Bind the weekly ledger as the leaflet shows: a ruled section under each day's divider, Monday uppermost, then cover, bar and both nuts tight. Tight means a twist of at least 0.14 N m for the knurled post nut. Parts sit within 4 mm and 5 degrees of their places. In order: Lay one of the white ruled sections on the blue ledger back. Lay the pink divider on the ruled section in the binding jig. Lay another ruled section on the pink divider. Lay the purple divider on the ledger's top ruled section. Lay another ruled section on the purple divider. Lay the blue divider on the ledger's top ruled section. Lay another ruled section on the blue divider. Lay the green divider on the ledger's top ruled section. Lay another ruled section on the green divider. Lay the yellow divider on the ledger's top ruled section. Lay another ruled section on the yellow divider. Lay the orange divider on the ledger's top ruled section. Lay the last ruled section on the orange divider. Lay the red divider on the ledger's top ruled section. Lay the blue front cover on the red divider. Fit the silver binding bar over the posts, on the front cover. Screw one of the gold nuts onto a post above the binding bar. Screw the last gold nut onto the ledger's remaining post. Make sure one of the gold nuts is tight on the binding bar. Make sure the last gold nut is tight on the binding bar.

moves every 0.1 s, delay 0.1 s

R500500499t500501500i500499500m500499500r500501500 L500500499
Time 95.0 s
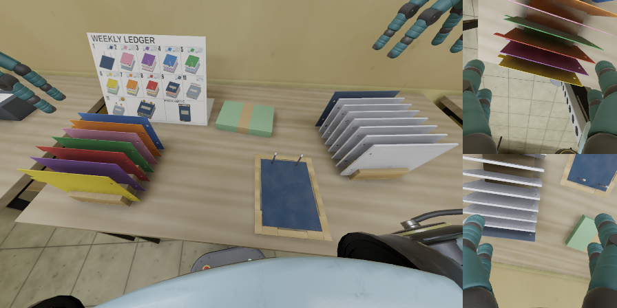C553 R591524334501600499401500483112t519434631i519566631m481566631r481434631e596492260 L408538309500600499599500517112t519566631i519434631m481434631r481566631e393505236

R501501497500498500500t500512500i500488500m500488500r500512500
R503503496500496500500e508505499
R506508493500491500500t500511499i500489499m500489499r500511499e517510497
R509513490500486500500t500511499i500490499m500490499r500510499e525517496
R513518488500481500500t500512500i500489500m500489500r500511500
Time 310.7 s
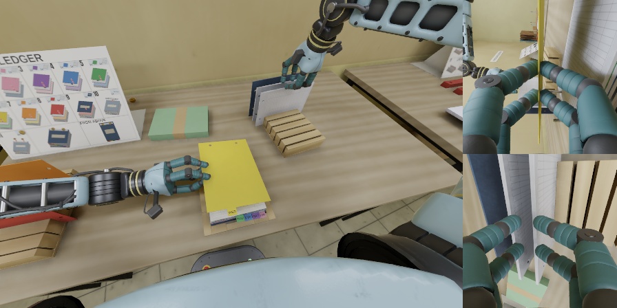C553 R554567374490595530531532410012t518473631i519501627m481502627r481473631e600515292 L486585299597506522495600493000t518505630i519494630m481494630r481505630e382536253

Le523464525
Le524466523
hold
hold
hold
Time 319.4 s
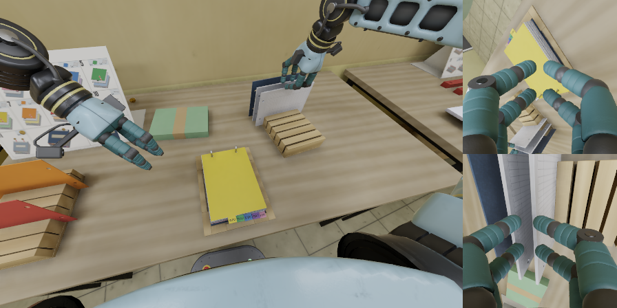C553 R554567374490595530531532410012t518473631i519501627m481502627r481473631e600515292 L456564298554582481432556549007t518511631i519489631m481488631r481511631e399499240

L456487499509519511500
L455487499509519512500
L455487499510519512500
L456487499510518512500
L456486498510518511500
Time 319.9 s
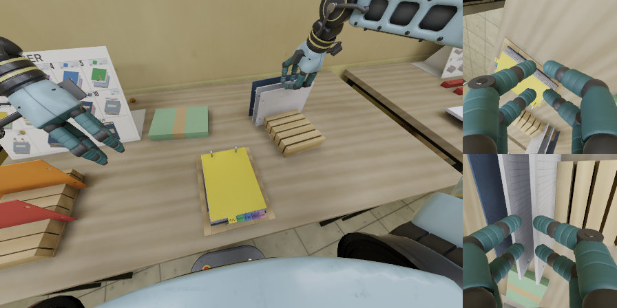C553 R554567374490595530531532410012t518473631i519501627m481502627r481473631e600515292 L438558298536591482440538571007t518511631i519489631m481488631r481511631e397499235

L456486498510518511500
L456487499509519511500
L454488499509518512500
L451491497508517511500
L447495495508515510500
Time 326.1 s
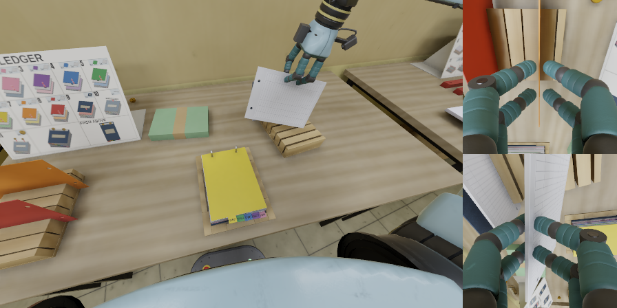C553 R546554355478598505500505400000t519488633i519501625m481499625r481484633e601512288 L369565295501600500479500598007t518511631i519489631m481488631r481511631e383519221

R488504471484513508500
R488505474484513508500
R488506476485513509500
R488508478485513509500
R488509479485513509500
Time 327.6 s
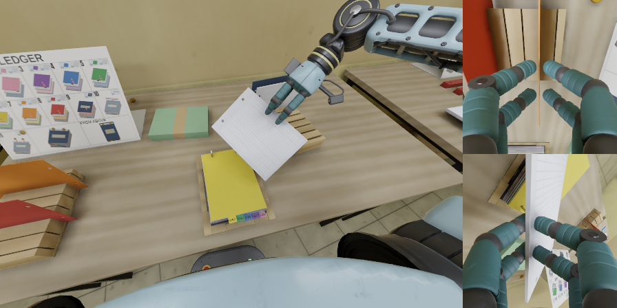C553 R530564328440575471460441429000t519488633i519501625m481498624r481484633e612523284 L369565295501600500479500598007t518511631i519489631m481488631r481511631e383519221

R488508480485513509500
R488509480485513508500
R489509479485513508500
R489509479485513508500
R489510478485513509500
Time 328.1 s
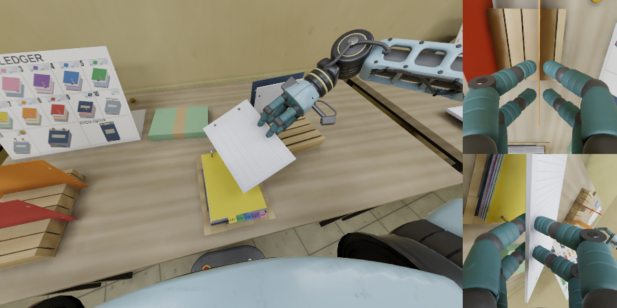C553 R525568320427561470457424451000t519488633i519501625m481498624r481484633e617529280 L369565295501600500479500598007t518511631i519489631m481488631r481511631e383519221

R489512478485513509500
R490515479486512508500
R491518481487511507500
R493522482488510507500
R495524484489509506500
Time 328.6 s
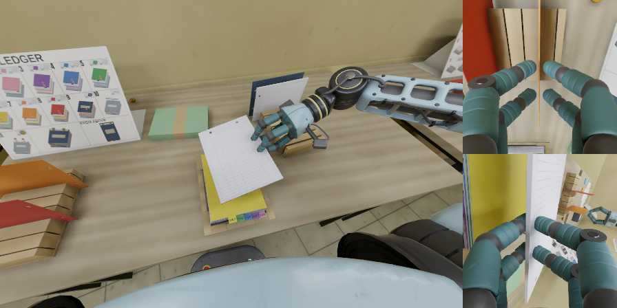C553 R520574313416547473459412474000t519488633i519501625m481498624r481484633e622537276 L369565295501600500479500598007t518511631i519489631m481488631r481511631e383519221

R497524486490509506500
R497520488492507504500
R498515491494505503500
R499508494
hold
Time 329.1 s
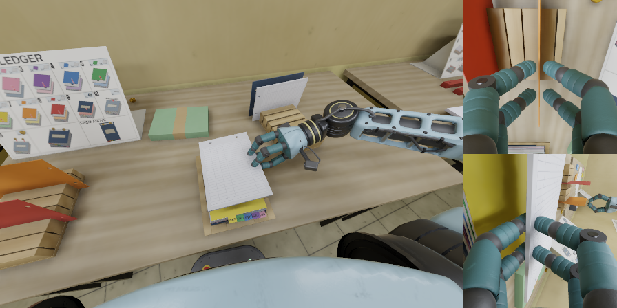C553 R518582308411538476463408489000t519488633i519501625m481498624r481484633e624542273 L369565295500600500479500598007t518511631i519489631m481488631r481511631e383519221

R500501498
hold
hold
hold
R501503500500500501500
R501507500500500502500
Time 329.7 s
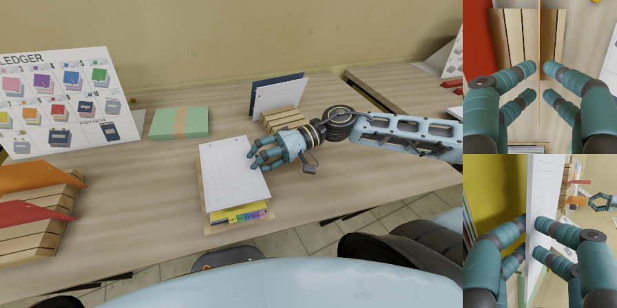C553 R518583308411538476463407490000t519488633i519501625m481498624r481484633e624543273 L369565295500600500479500598007t518511631i519489631m481488631r481511631e383519221

R501511500500499503500
R501512500
R501509500
R501505499500500501500
hold
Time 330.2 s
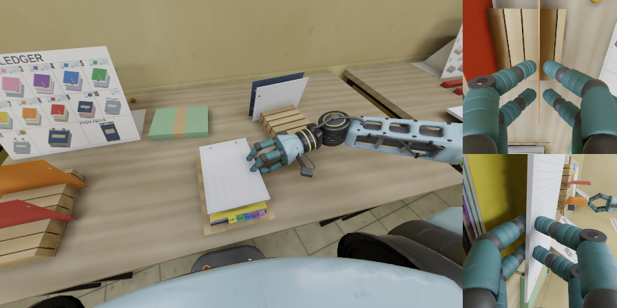C553 R518587308410536476466407489000t519488633i519501625m481498624r481484633e623542275 L369565295500600500479500598007t518511631i519489631m481488631r481511631e383519221

hold
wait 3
R501500499
R501500499499500500500
R502501498
R501502498
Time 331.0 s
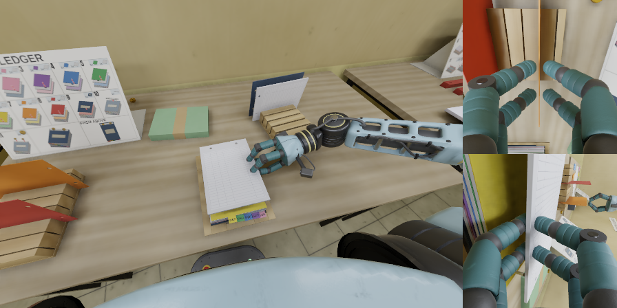C553 R518587308410535475466406490000t519488633i519501625m481498624r481484633e623543275 L369565295500600500479500598007t518511631i519489631m481488631r481511631e383519221

R501504498
R501505498
R501506499
R501506499
R501505499
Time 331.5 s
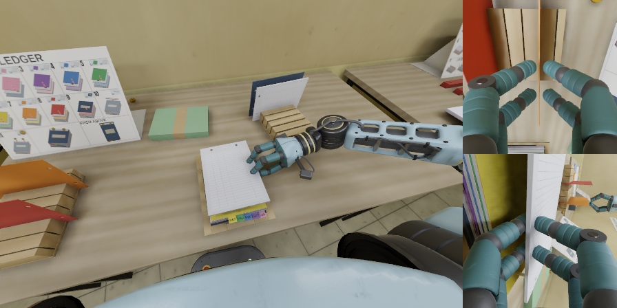C553 R518589308410535475466406491000t519488633i519501625m481498624r481484633e623543275 L369565295500600500479500598007t518511631i519489631m481488631r481511631e383519221

hold
hold
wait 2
R501499499500499500500
R501499499499499500500
R500498500498499499500
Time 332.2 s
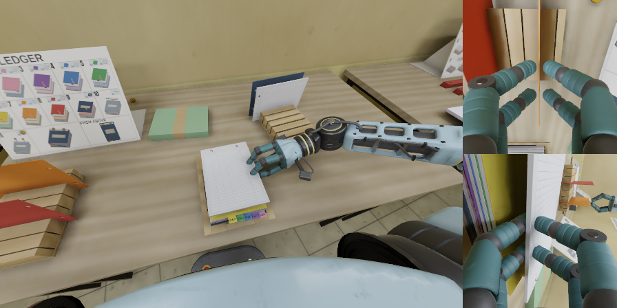C553 R518590308410535475466406490000t519488633i519501625m481498624r481484633e623542276 L369565295500600500479500598007t518511631i519489631m481488631r481511631e383519221

R500498500497500498500
R500497500497500497500
R500498500496500497500
hold
R499499500
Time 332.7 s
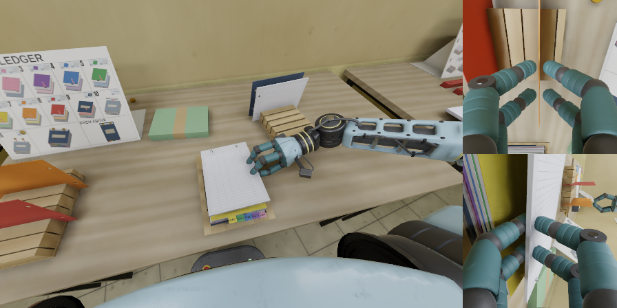C553 R518590308411537473463407494000t519488633i519501625m481498624r481484633e622541278 L369565295500600500479500598007t518511631i519489631m481488631r481511631e383519221

R500499500499500499500
hold
hold
hold
hold
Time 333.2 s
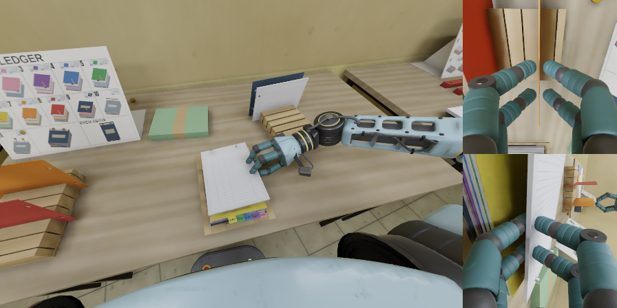C553 R518590308412538472461408495000t519488633i519501625m481498624r481484633e621540278 L369565295500600500479500598007t518511631i519489631m481488631r481511631e383519221

Rt500488499i500500502m500505504r500491500
Rt500492497i500498502m500506505r500492500
Rt500492497i500497501m500508505r500493499
Rt500492496i500500501m500504502r500493500
Rt500487498i500501500m500499499r500497500
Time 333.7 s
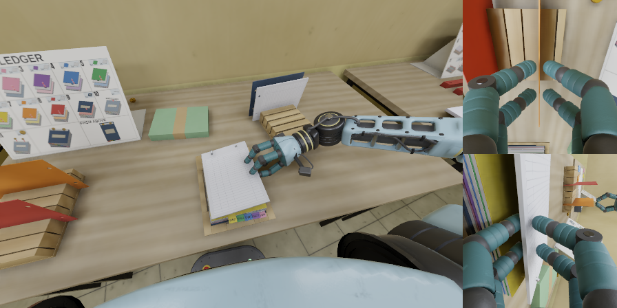C553 R518589308412538472462408495007t519476630i519499627m481504629r481475632e621540278 L369565295500600500479500598007t518511631i519489631m481488631r481511631e383519221

Rt500482500m500497498r500499501
Rt500481501r500501500
Rt500496503r500503501
Rt500508503r500505500
Rt500512503r500507499
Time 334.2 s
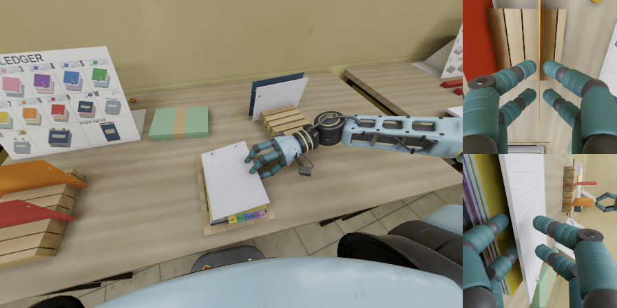C553 R518589308412538472462408495022t519462632i519501627m481502627r481474633e621540278 L369565295500600500479500598007t518511631i519489631m481488631r481511631e383519221

Rt500512502r500507499
Rt500504500r500507498
Rt500499499r500505498
Rt500496499r500503498
Rr500500499
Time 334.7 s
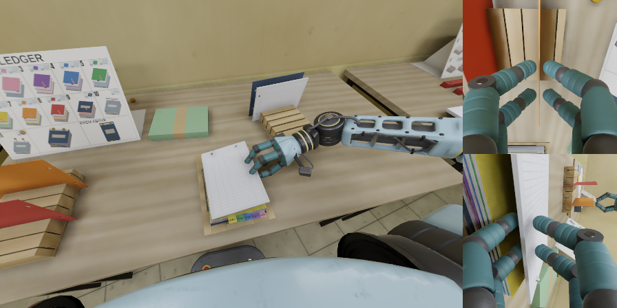C553 R518590308412538472462408496014t519470633i519501627m481502627r481478632e621540278 L369565295500600500479500598007t518511631i519489631m481488631r481511631e383519221

Rr500497500
R502499498r500496501
R504499496r500496501
R508499493r500499501
R511499491r500501501
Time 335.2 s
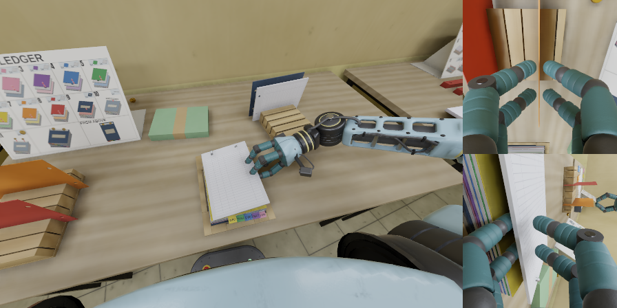C553 R519589307412538473462408495016t519468633i519501627m481502627r481471633e622541277 L369565295501600500479500598007t518511631i519489631m481488631r481511631e383519221

R514499489r500505501
R514499488r500508500
R515499489r500510498
R515499489
R516499491r500503498
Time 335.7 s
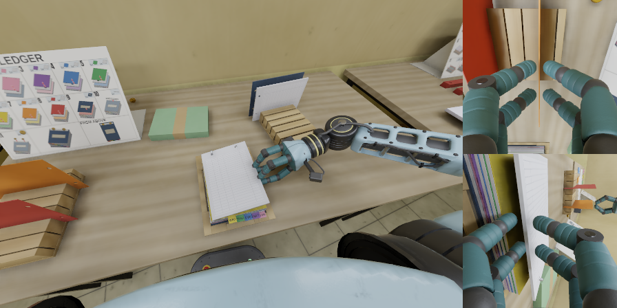C553 R524589304412538473462408495016t519468633i519501627m481502627r481478633e626549267 L369565295501600500479500598007t518511631i519489631m481488631r481511631e383519221

R517498492r500499498e504534474
R516497495t500501500r500496499
R514497496t500503499r500495500
R510498498r500496500
Rt499503499
